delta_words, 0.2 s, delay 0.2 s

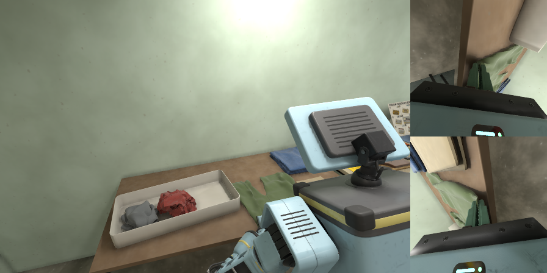R 527 873 812, -23 69 68, 13 72 -69, 3. L 210 871 763, -3 69 72, -13 -72 68, 5. Base. Camera 906, -4 40 92, 100 9 0

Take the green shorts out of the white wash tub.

R right 4 down 9 near 19 tipaway 0 close 3 L right 3 down 4 near 12 tipaway 0 close 5 B500500500
